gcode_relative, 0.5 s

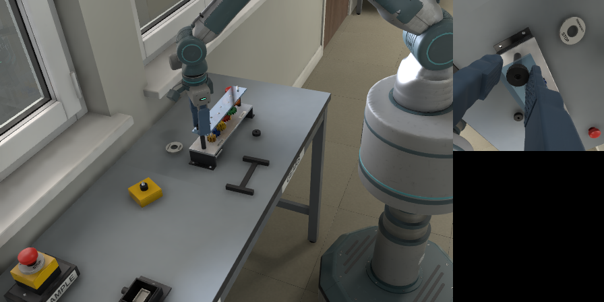R 487 413 131, 8 -4 -100, 89 -44 9, 33. Base. Camera -342 1108 858, 57 -55 -61, -73 -68 -8

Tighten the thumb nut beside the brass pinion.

G91 G1 X4.0 Y7.3 Z-0.3 A-0.1 B0.1 C31.8 S33.1
